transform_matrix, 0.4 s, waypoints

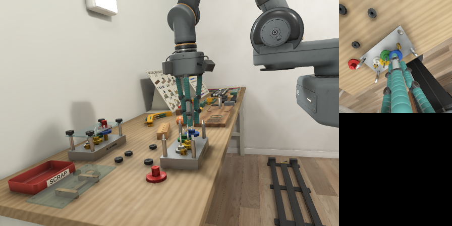R 448 -6 905, 0 0 -100, 14 -99 0, 24. Base. Camera 268 638 1062, 35 -92 -19, -94 -34 -8
matrix: 0.990 0.141 -0.001 0.448 0.141 -0.990 0.004 -0.006 0.000 -0.004 -1.000 0.905; gripper: 0.024
base: 0.000 0.000 0.000

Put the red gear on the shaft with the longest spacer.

matrix: 0.990 0.140 -0.003 0.463 0.140 -0.990 0.004 0.049 -0.002 -0.005 -1.000 0.944; gripper: 0.032
